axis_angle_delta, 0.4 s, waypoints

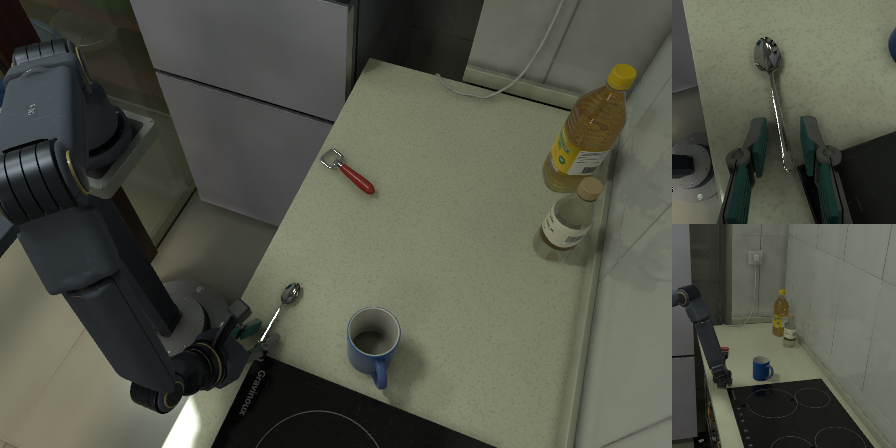R 466 -146 819, 21 69 -69, 96 -29 0, 29. Camera 691 -399 1656, -19 50 -84, 93 37 1

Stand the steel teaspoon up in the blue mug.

position: -0.1 0.0 -0.4; rotation: -0.79 0.61 0.05 0.5; gripper: 1.4
